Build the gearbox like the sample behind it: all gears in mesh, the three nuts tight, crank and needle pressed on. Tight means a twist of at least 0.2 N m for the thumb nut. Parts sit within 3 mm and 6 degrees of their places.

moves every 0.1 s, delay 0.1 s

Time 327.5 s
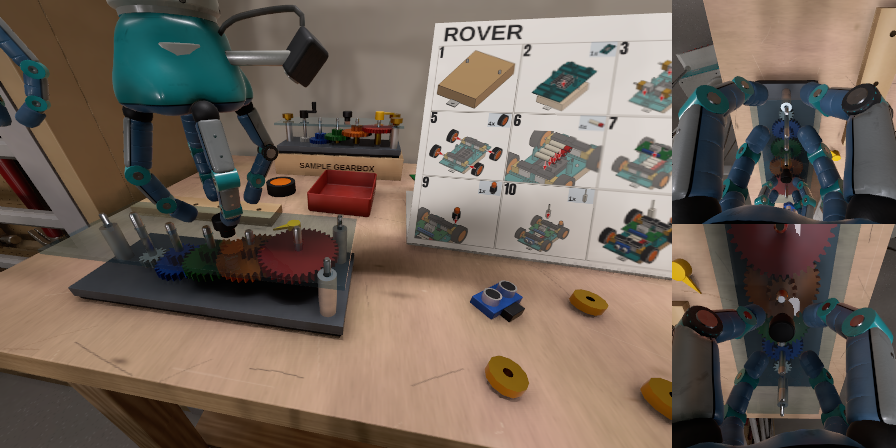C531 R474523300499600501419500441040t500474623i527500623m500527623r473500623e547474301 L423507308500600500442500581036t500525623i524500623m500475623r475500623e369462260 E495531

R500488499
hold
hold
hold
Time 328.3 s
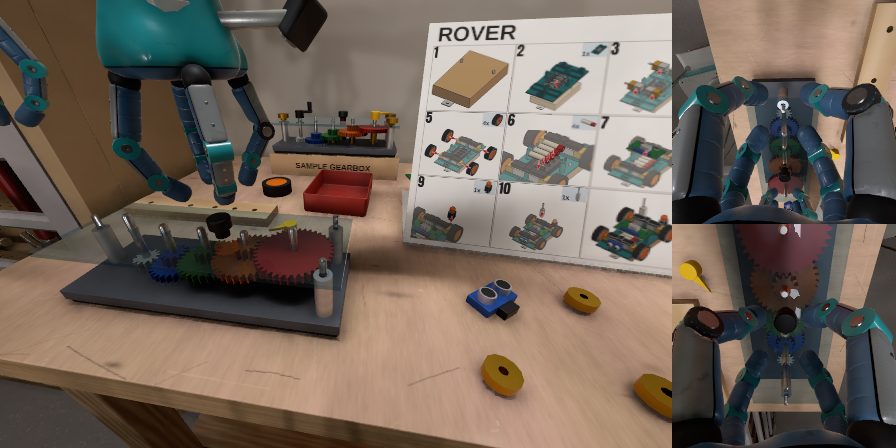C531 R475519300499600501418500442039t500474623i526500623m500526623r474500623e547472301 L424507309500600500443500582036t500525623i524500623m500475623r475500623e369462259 E495531

R501499500 L502499501 B500498443
R501499501 B500496436
B500494432
B500492436
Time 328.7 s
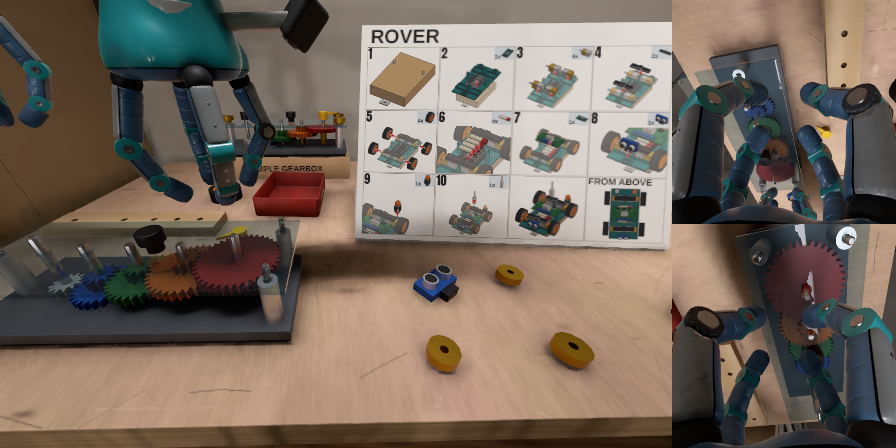C531 R473520300499600501418500443038t500474623i526500623m500526623r474500623e544472301 L422508309500600500444500583036t500525623i524500623m500475623r475500623e366462259 E495531

B500489442
B500487453
B500485467
B500483481
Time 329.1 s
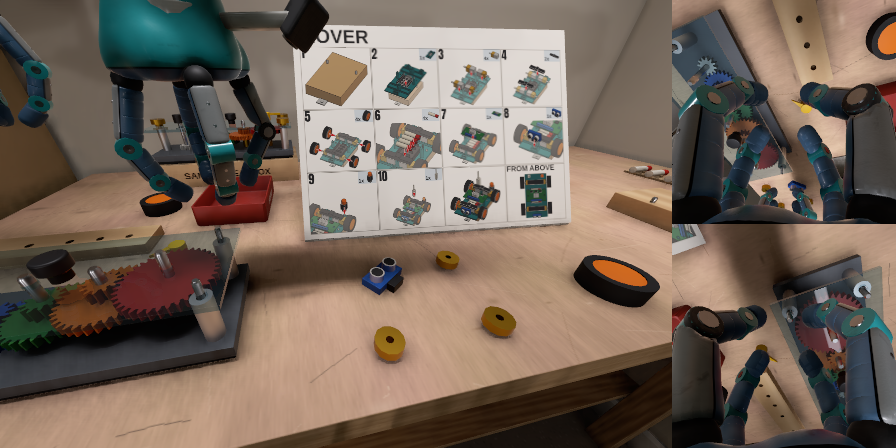C531 R477517295499600501418500442038t500474623i526500623m500526623r474500623e549469296 L425505305500600499443500582036t500525623i524500623m500475623r475500623e371459255 E495531

hold
L499497497
hold
hold
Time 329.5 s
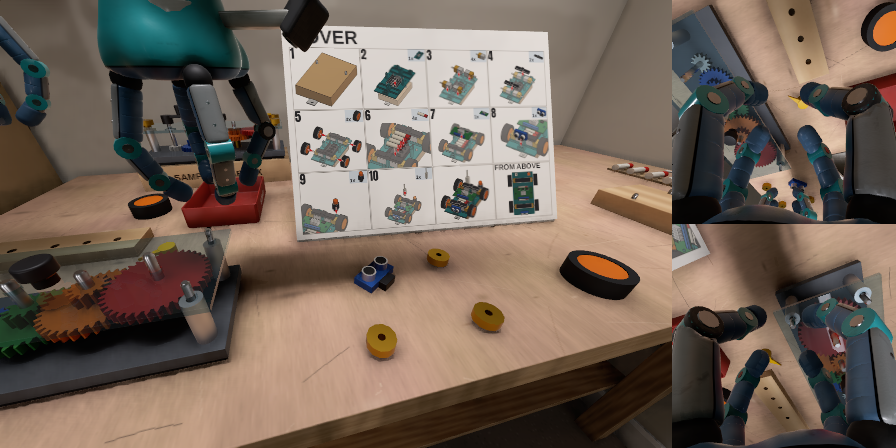C531 R474517301499600501419500441038t500474623i526500623m500526623r474500623e547470303 L422505309500600500442500581036t500525623i524500623m500475623r475500623e369460261 E495531

hold
hold
hold
L500499499
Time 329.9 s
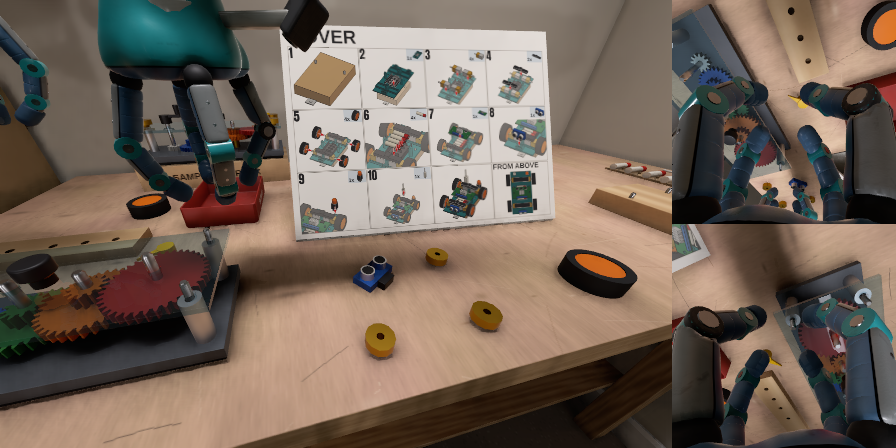C531 R474517301499600501419500441038t500474623i526500623m500526623r474500623e547470302 L422505309500600500442500581036t500525623i524500623m500475623r475500623e369460261 E495531

hold
hold
B500500500 E509500
E533502
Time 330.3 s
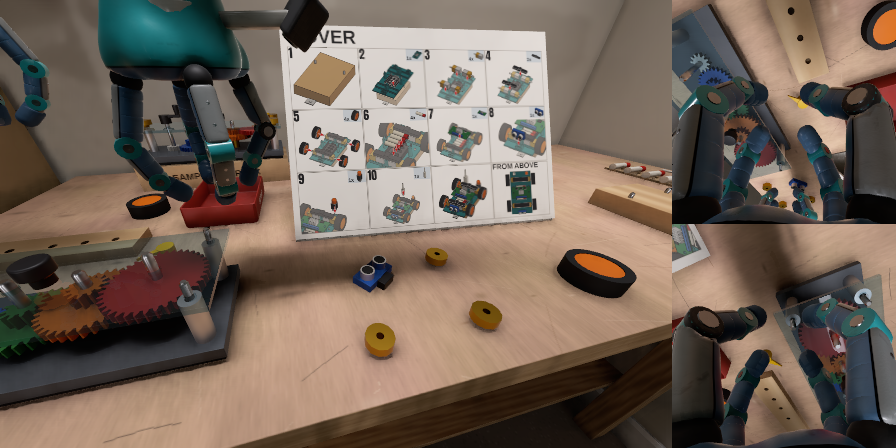C531 R474517301499600501419500441038t500474623i526500623m500526623r474500623e547470302 L422505309500600499442500581036t500525623i524500623m500475623r475500623e369460261 E495531

E565504
R499499499 L499498499 E591506
E601507
L499498498 E589506
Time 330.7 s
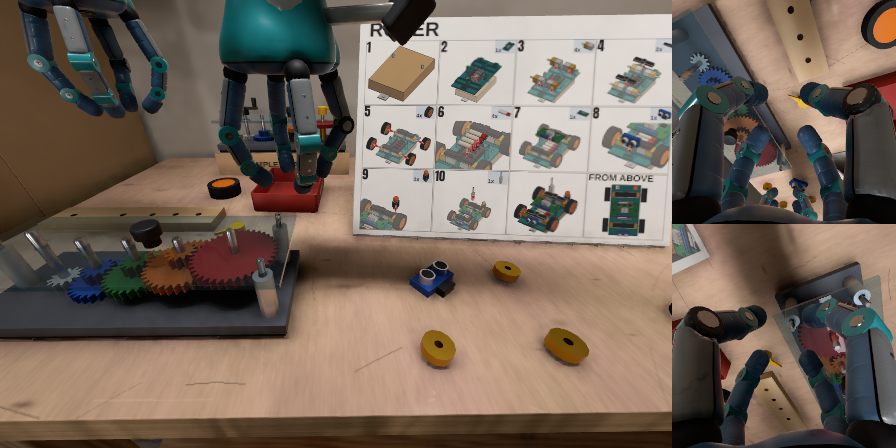C531 R490519306500600501408500462038t500474623i526500623m500526623r474500623e561471290 L442506326500600500463500593036t500525623i524500623m500475623r475500623e379461291 E511532

E559504
hold
hold
hold
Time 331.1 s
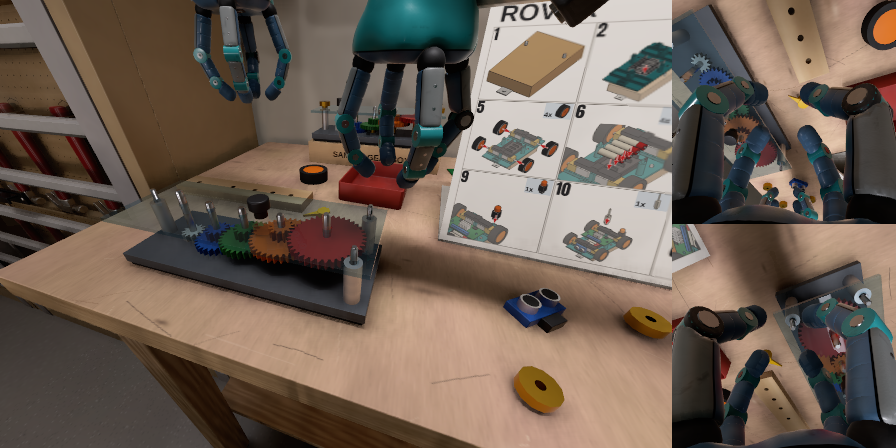C533 R515519303500600501400500490038t500474623i526500623m500526623r474500623e578471268 L474506337499600500491500600036t500525623i524500623m500475623r475500623e403461322 E526533

hold
hold
L501499500
R501499499t500497500i502500500m500503500r497500500
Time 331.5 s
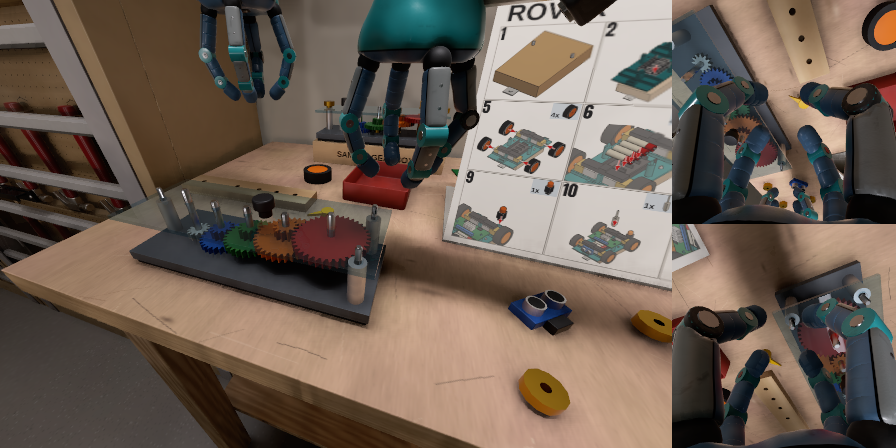C532 R514517303500600501400500492038t500474623i526500623m500526623r474500623e576470267 L473505337499600500493500600036t500525623i524500623m500475623r475500623e403459323 E526533

R503499498
R505499497500499500500i502500500m500502500 L500498499
R510499495500497500500
R516500492500496500500
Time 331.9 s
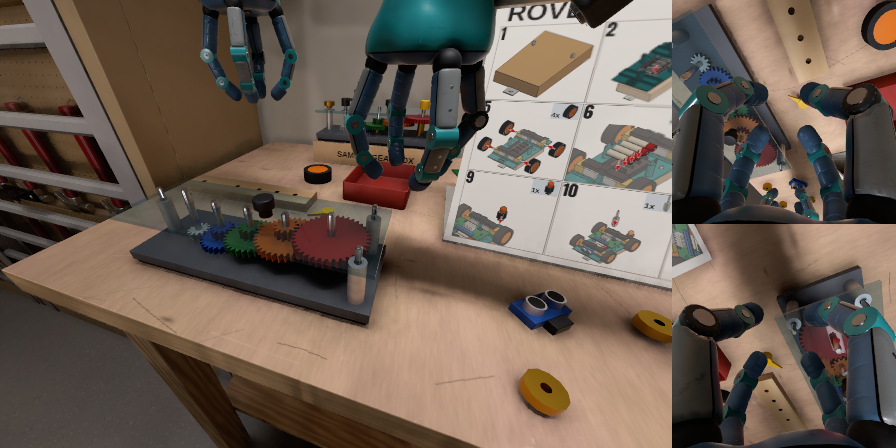C532 R515518303500600501400500491044t500471623i528500623m500528623r472500623e578470266 L474505337499600500493500600036t500525623i524500623m500475623r475500623e403460324 E526533

R522501489499495500500
R526501488499493500500
R528501486499493500500
R530501484499493500500
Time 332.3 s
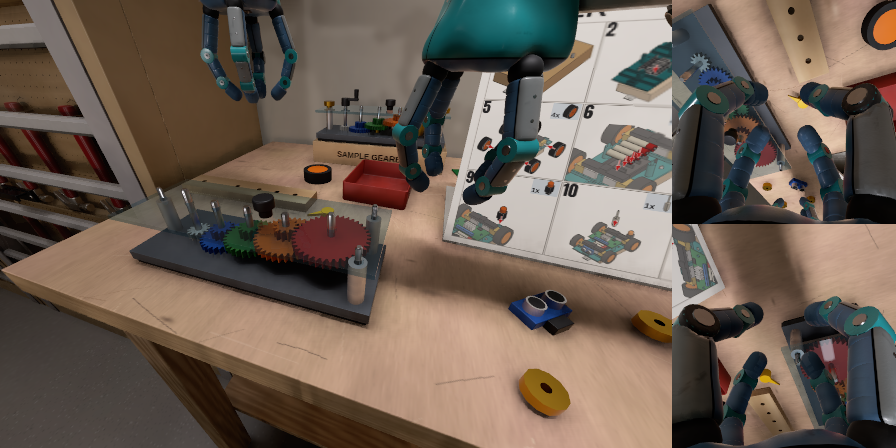C532 R526519298500600501402500482044t500471623i528500623m500528623r471500623e587472263 L474505337499600500493500600036t500525623i524500623m500475623r475500623e403460324 E526533

R530503485500493500500
R530504486500493500500
R530505487499494500500
R530506488499494500500
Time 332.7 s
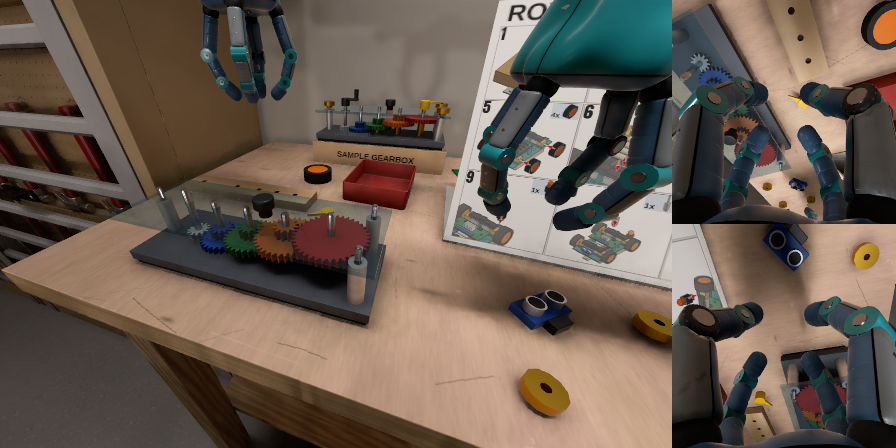C532 R539521292500600500404500472044t500471623i528500623m500528623r471500623e600474256 L474505337500600500493500600036t500525623i524500623m500475623r475500623e403460324 E526533

R530506488500494500500
R529506488500494500500
R530506488500494499500
R531506488500494499500
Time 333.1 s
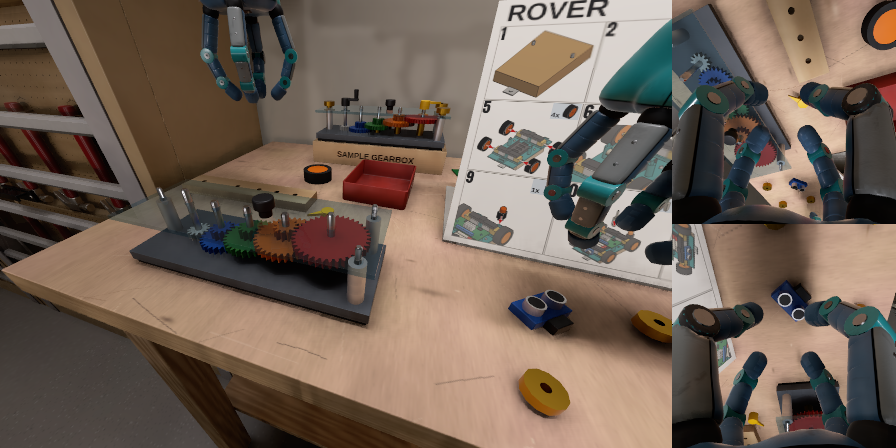C533 R554526287499600500407499463044t500471623i528500623m500528623r471500623e613477248 L476506337499600500492500600036t500525623i524500623m500475623r475500623e405461323 E526533

R529507489500495500500
R525507491500496500500
R520510493500496500500
R515512494500497500500
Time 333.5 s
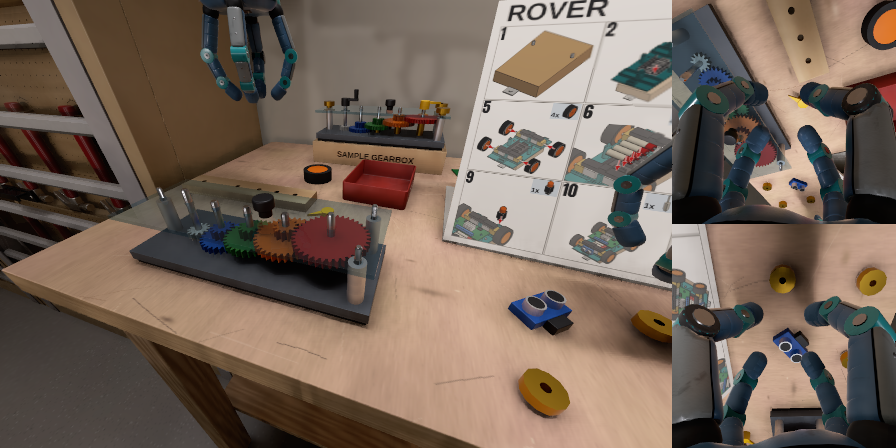C533 R566530283500600500410500456044t500471623i528500623m500528623r471500623e622478238 L476506337499600500492500600036t500525623i524500623m500475623r475500623e405461323 E526533

R509513495
R506514497
R503513499
R502511499
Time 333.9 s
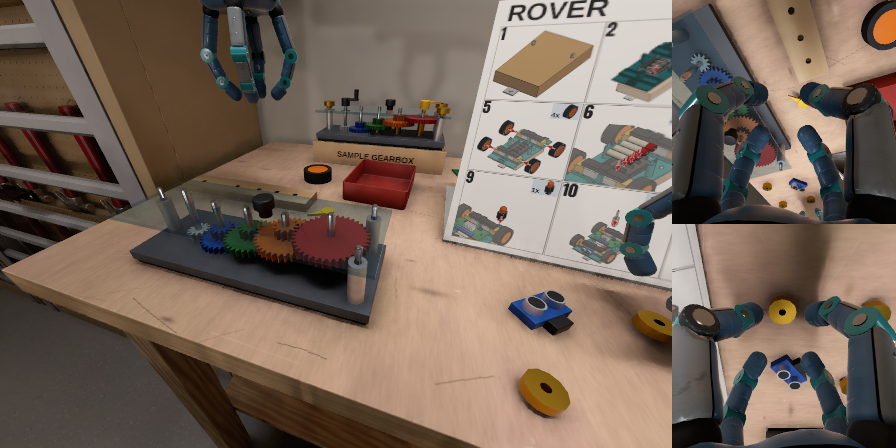C532 R568535281500600500411499455044t500471623i528500623m500528623r471500623e622480233 L474505337499600500493500600036t500525623i524500623m500475623r475500623e403460324 E526533

R501507499500499500500
R501503499
R500501499
hold
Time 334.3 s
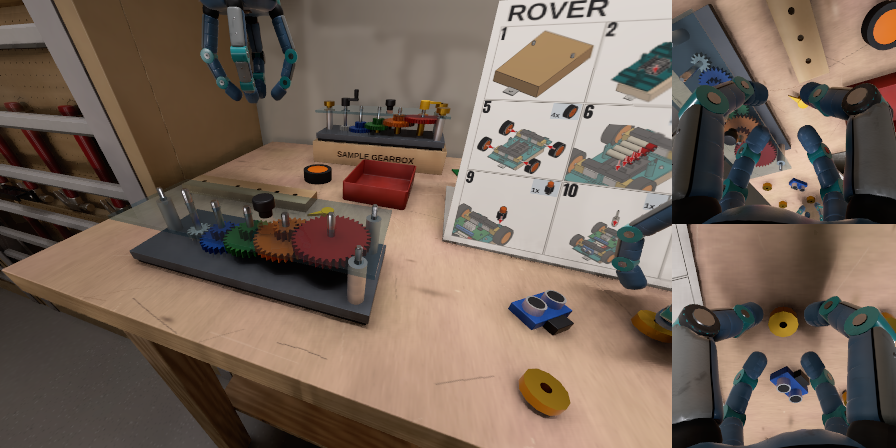C532 R569538281500600500411499454044t500471623i528500623m500528623r471500623e623482233 L474505337499600500493500600036t500525623i524500623m500475623r475500623e403460324 E526533

hold
hold
R499499499
R499501499500501500500
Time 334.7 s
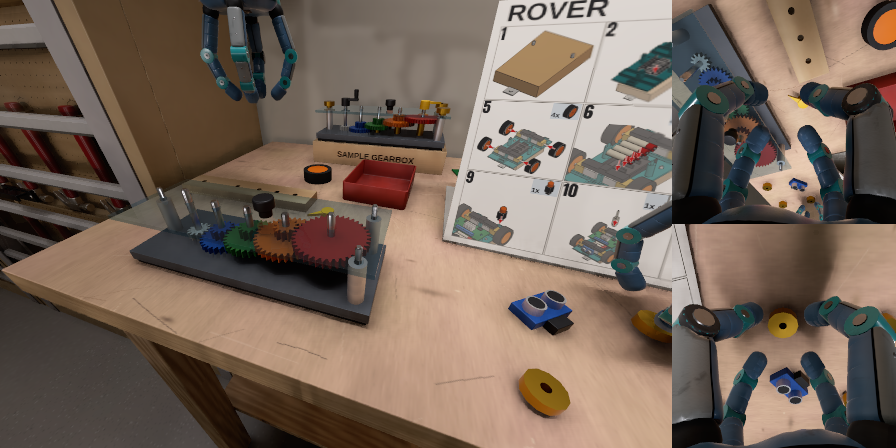C532 R569539281500600500411499454044t500471623i528500623m500528623r471500623e623482233 L474505337499600500493500600036t500525623i524500623m500475623r475500623e403460324 E526533

R500503499
R500505499
R499507499e500501500
R499507499
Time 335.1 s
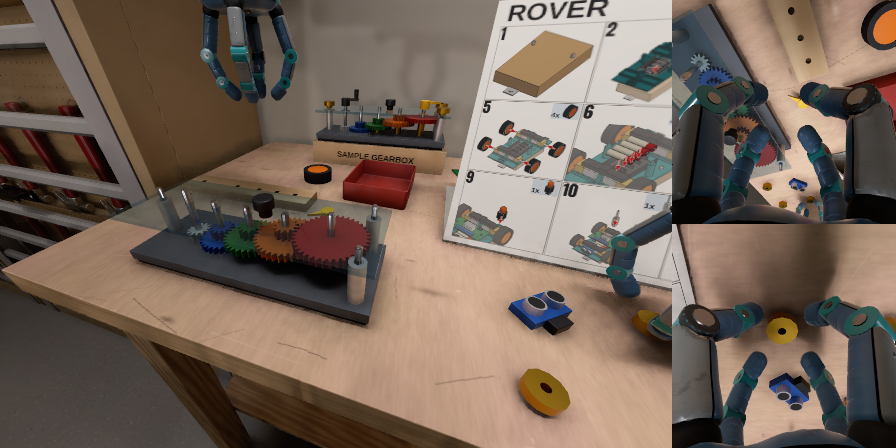C532 R569541281500600499411499455044t500471623i528500623m500528623r471500623e622484232 L474505337499600500493500600036t500525623i524500623m500475623r475500623e403460324 E526533

R500505499
R500505499
R500503499
R499501499
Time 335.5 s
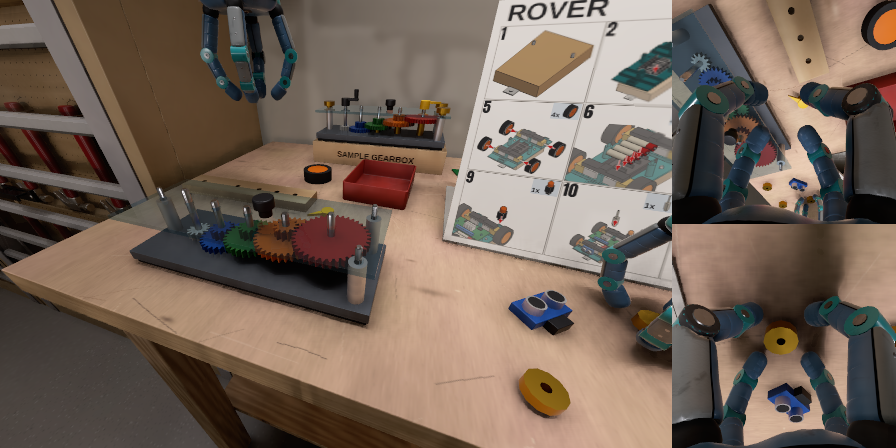C532 R569544281500600499411499455044t500471623i528500623m500528623r471500623e622484232 L474505337499600500493500600036t500525623i524500623m500475623r475500623e403460324 E526533

hold
hold
hold
Rt500505500i495500500m500494500r506500500
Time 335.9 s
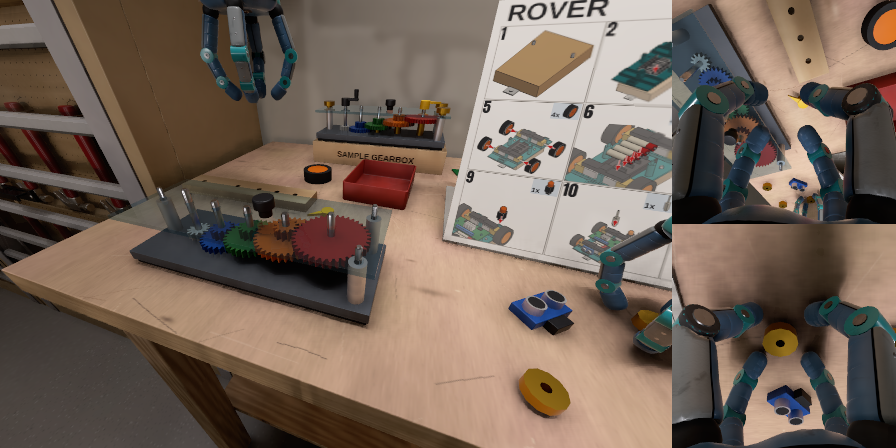C532 R568545281500600499411499455044t500471623i528500623m500528623r471500623e622485232 L474505337499600500493500600036t500525623i524500623m500475623r475500623e403460324 E526533

hold
Rt500505500i495500500r506500500
Rt500505500i495500500m500494500r506500500
Rt500505500i495500500m500494500r506500500
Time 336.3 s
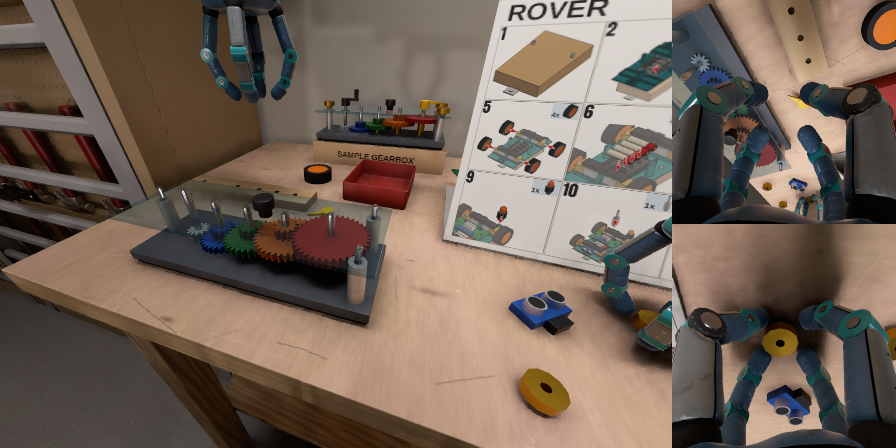C532 R568545281500600499411499455033t500477623i524500623m500523623r477500624e622485232 L474505337499600500493500600036t500525623i524500623m500475623r475500623e403460324 E526533

Rt500505500i495500500m500494500r506500500
Rt500505500i494500500m500494500r506500500
Rt500505500i494500500m500494500r507500500
Rt500500499i494500499m500499499r502500499
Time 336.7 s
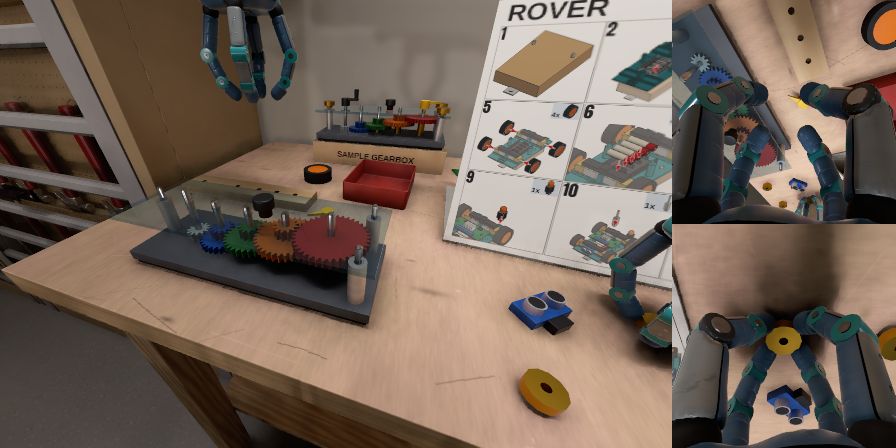C532 R568545281500600499411499455022t500482624i518500624m500517624r482500624e622485232 L474505337499600500493500600036t500525623i524500623m500475623r475500623e403460324 E526533

Rt500505498i494500497m500493497r508500496
Rt500511494i485500491m500484491r517500490
Rt500517491i477500486m500476486r525500485
Rt500517490i476500485m500475484r526500484
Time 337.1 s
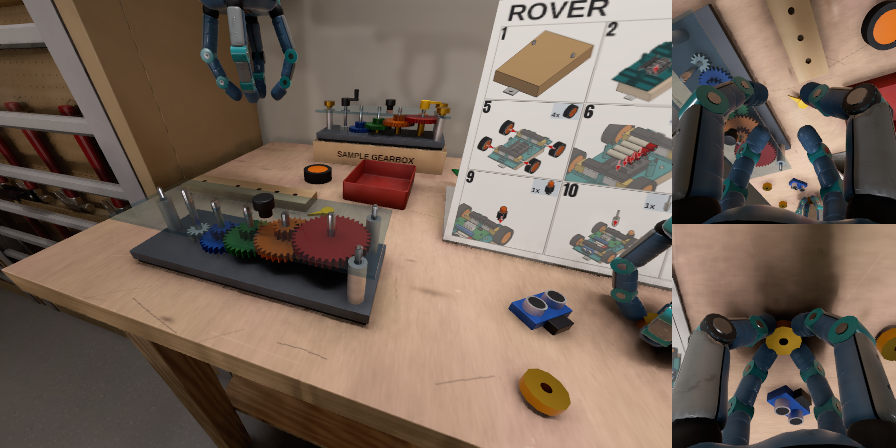C532 R568545281500600499411499455019t500483623i516500623m500516623r484500623e622485232 L474505337499600500493500600036t500525623i524500623m500475623r475500623e403460324 E526533

Rt500517491i477500486m500476485
Rr525500485
hold
hold
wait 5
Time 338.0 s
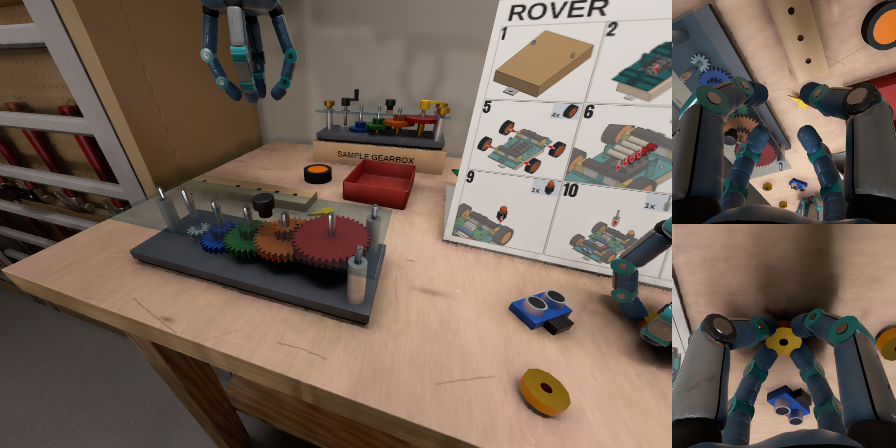C532 R568545281500600499411499455018t500484623i516500623m500515623r484500623e622485232 L474505337499600500493500600036t500525623i524500623m500475623r475500623e403460324 E526533

R500497500
R500495500
R500492499
R499490499
R497486500500498500500
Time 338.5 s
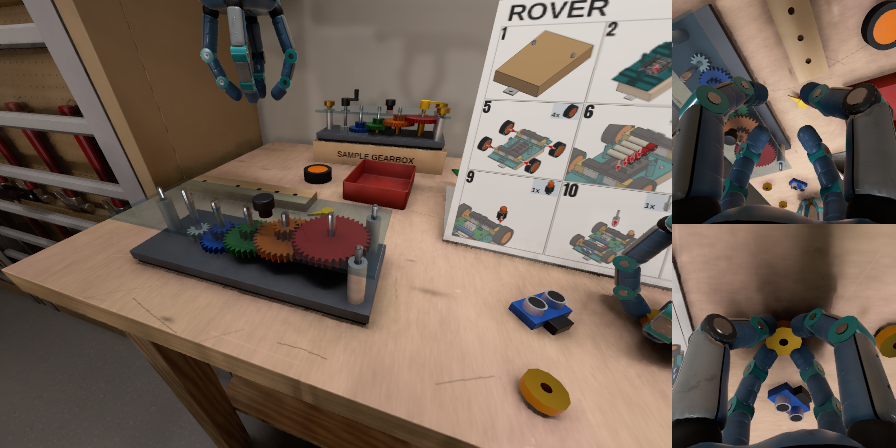C532 R568543281499600499411499455018t500484623i516500623m500515623r484500623e622484232 L474505337499600500493500600036t500525623i524500623m500475623r475500623e403460324 E526533

R494481501500496500500
R490477503500492500500
R486474505500488500500
R483472507500486500500
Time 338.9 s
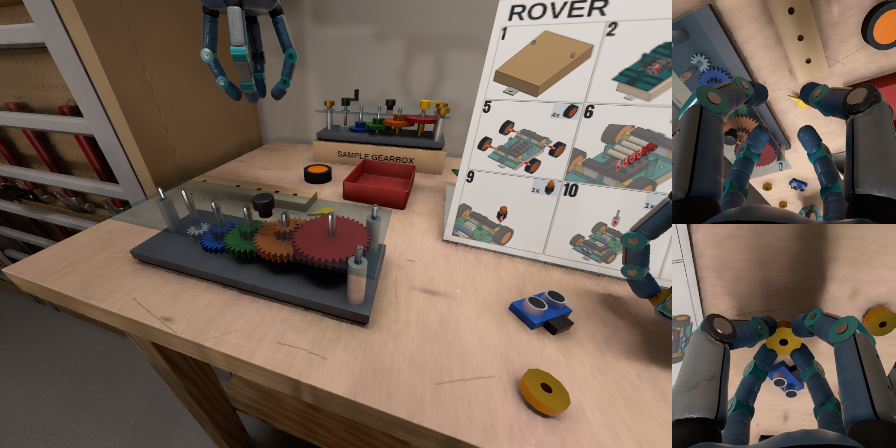C532 R566536281499600499414499449018t500484623i516500623m500515623r484500623e621481235 L474505337499600500493500600036t500525623i524500623m500475623r475500623e403460324 E526533

R482474508500485500500
R481478507500484500500
R479482506500483500500
R477488506500483500500
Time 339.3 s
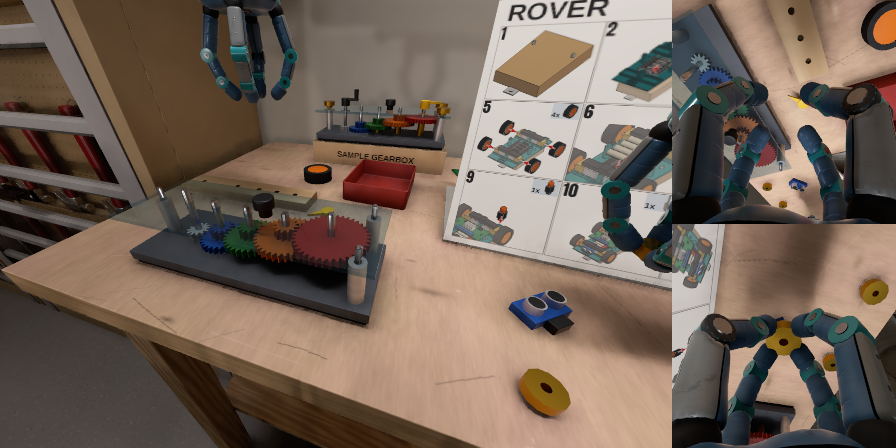C532 R559526285500600499428499431018t500484623i516500623m500515623r484500623e617475242 L474505337499600500493500600036t500525623i524500623m500475623r475500623e403460324 E526533

R476492508501483500500
R475494508501483500500
R475495508500482500500
R475495509500482500500
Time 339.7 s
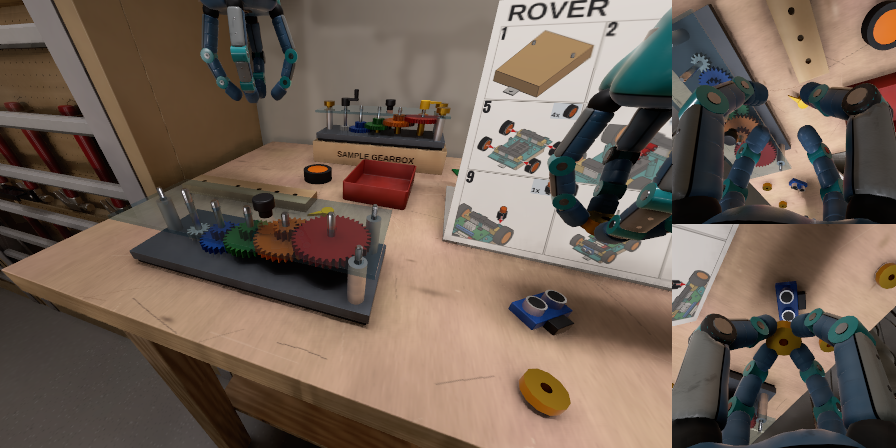C532 R548523288500600500448500415018t500484623i516500623m500515623r484500623e609474249 L474505337499600500493500600036t500525623i524500623m500475623r475500623e403460324 E526533

R475495509500482500500
R476496508500482500500
R476496508501482500500
R475497508501483501500
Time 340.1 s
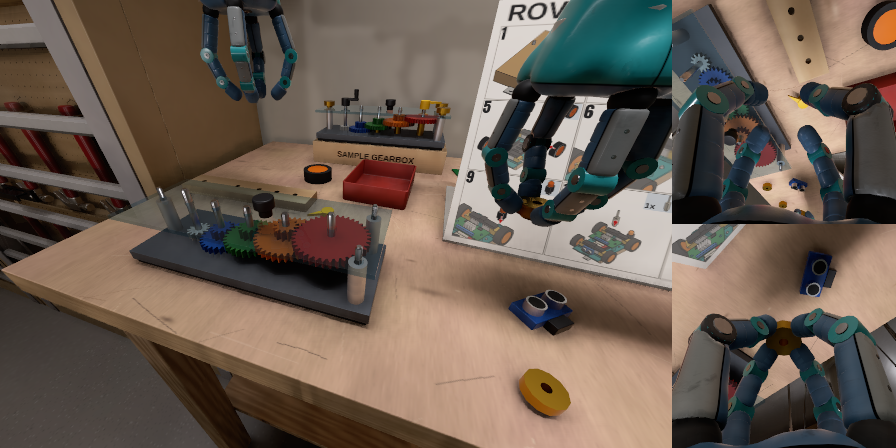C532 R538521292500600499473499404018t500484623i516500623m500515623r484500623e600473256 L474505337499600500493500600036t500525623i524500623m500475623r475500623e403460324 E526533

R475497508500483501500
R476496508500482500500
R477496508501482500500
R478497508501483500500
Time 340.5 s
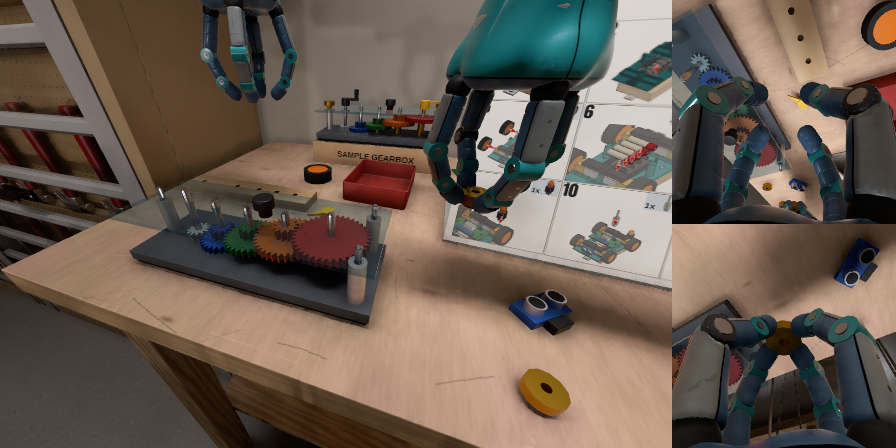C532 R527521296500600499500499400018t500484623i516500623m500515623r484500623e590472262 L474505337499600500493500600036t500525623i524500623m500475623r475500623e403460324 E526533

R479499507500485500500
R481500507500486500500
R482501506500487500500
R483501505501488500500
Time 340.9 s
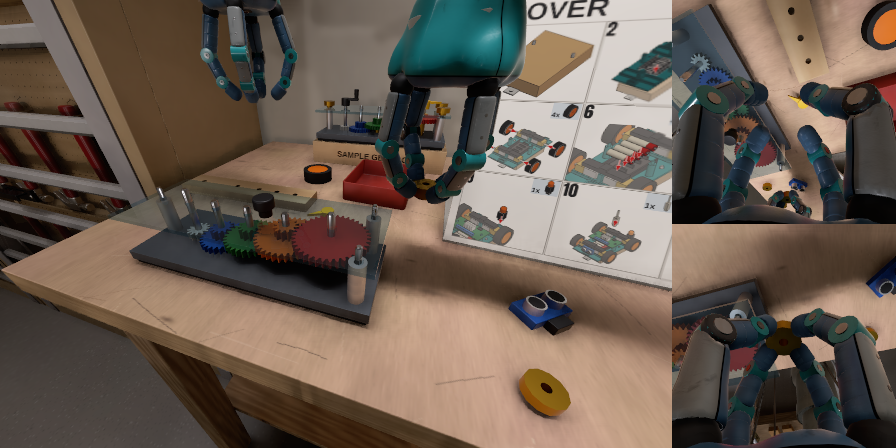C532 R518521300500600499524499403018t500484623i516500623m500515623r484500623e581471265 L474505337499600500493500600036t500525623i524500623m500475623r475500623e403460324 E526533

R484502505501488500500
R487502505500490500500
R489501504500492500500
R492500502500494501500
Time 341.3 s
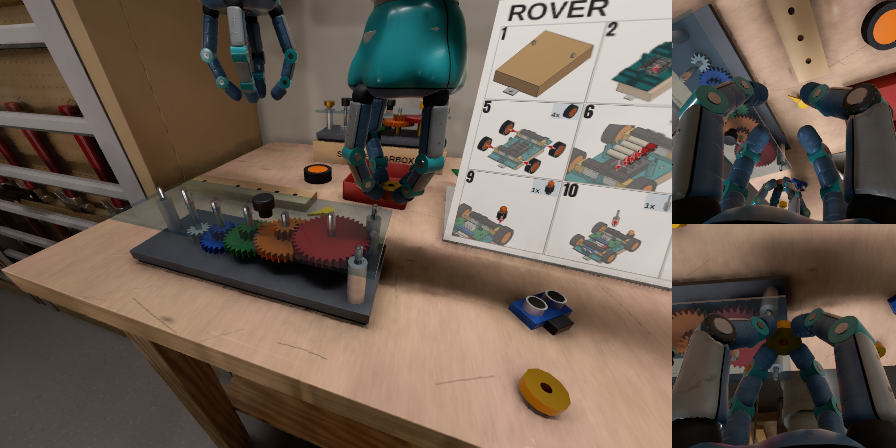C532 R512523303500600499540499408018t500484623i516500623m500515623r484500623e574472267 L474505337499600500493500600036t500525623i524500623m500475623r475500623e403460324 E526533

R496500501
R499499500500499500500
hold
hold
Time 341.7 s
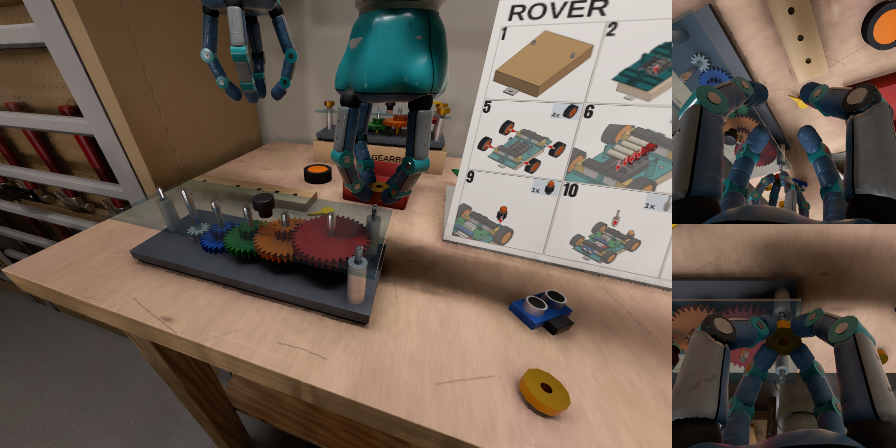C532 R510523304500600499545499411018t500484623i516500623m500515623r484500623e572472268 L474505337499600500493500600036t500525623i524500623m500475623r475500623e403460324 E526533

R499498499
R499499500
R499499501
R499500500
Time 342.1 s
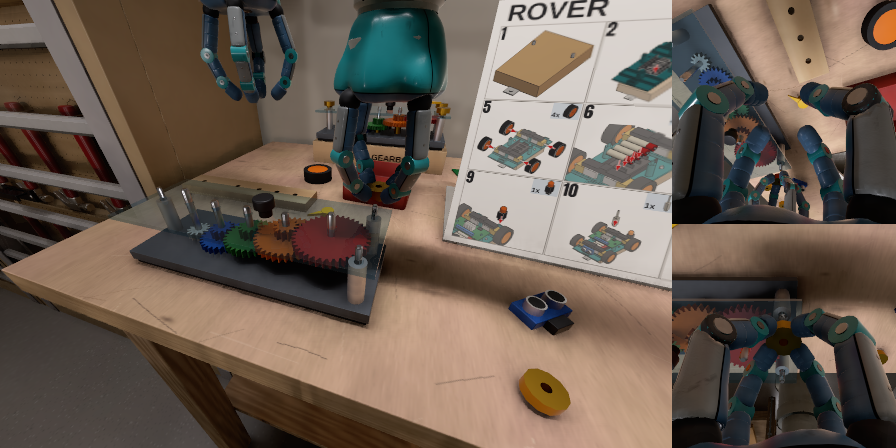C532 R509523304500600499545499411018t500484623i516500623m500515623r484500623e572472268 L474505337499600500493500600036t500525623i524500623m500475623r475500623e403460324 E526533

R499500500499500499500
R499501499
R499500499500500500500
R499500499
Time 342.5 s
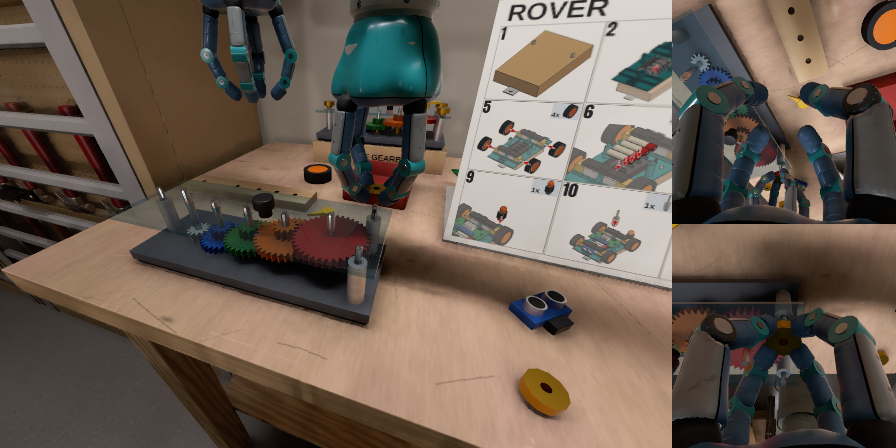C532 R509524304501600498545498411018t500484623i516500623m500515623r484500623e571473268 L474505337499600500493500600036t500525623i524500623m500475623r475500623e403460324 E526533

R500499500
hold
hold
hold
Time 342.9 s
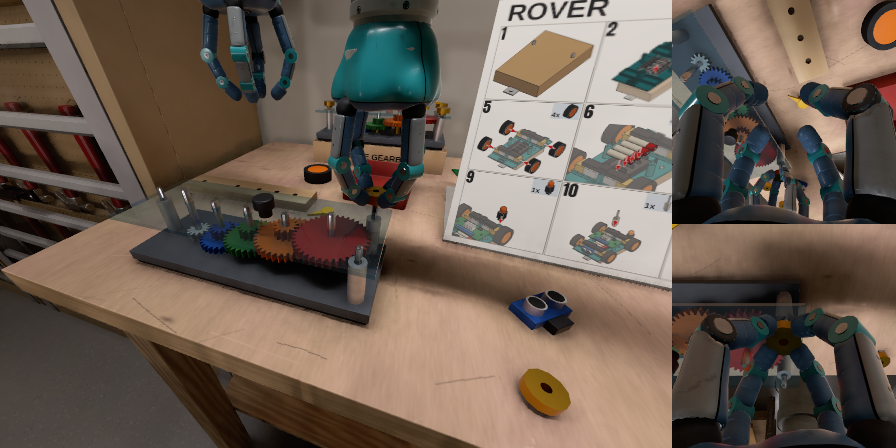C532 R509525304500600498546498411018t500484623i516500623m500515623r484500623e571473268 L474505337499600500493500600036t500525623i524500623m500475623r475500623e403460324 E526533

R500498499
hold
R500499499
R500500498
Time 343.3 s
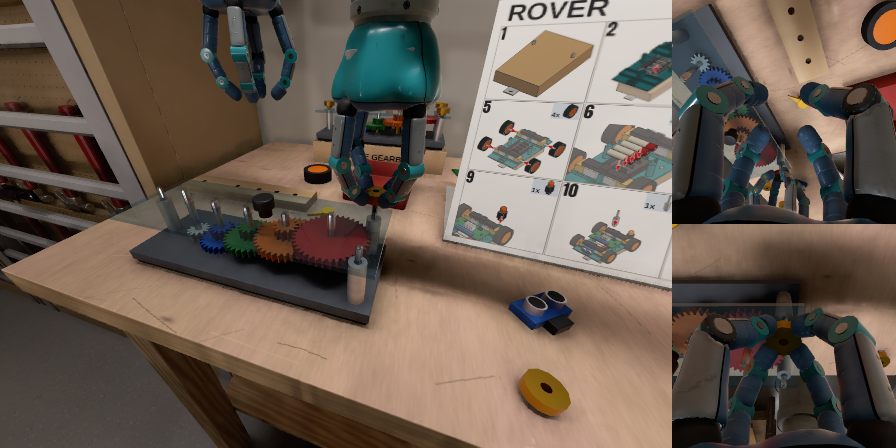C532 R509525304500600498545499411018t500484623i516500623m500515623r484500623e571473268 L474505337499600500493500600036t500525623i524500623m500475623r475500623e403460324 E526533

R500500498
R499500499
R499500500
hold
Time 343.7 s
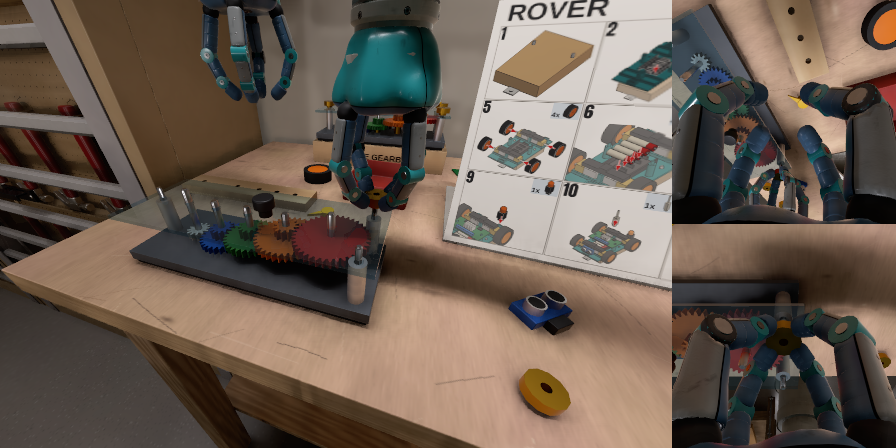C532 R509526304500600498545499411018t500484623i516500623m500515623r484500623e571473268 L474505337499600500493500600036t500525623i524500623m500475623r475500623e403460324 E526533

R500500499
hold
hold
hold
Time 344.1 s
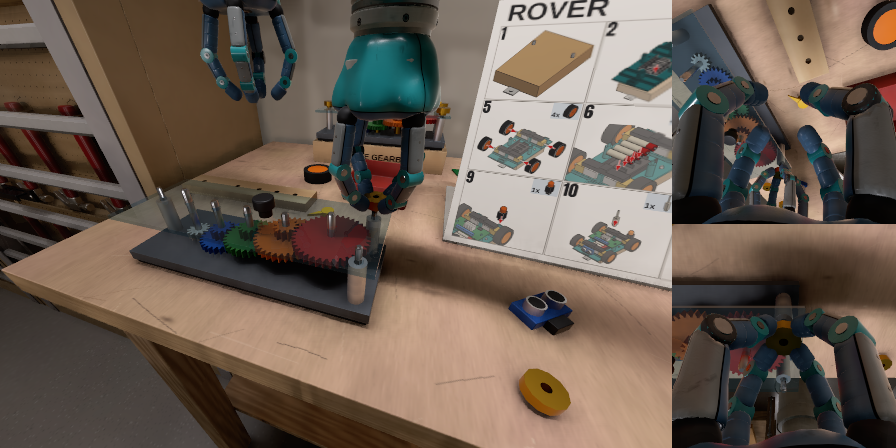C532 R509526304500600498545498411018t500484623i516500623m500515623r484500623e571474268 L474505337499600500493500600036t500525623i524500623m500475623r475500623e403460324 E526533

hold
hold
R499499500
hold
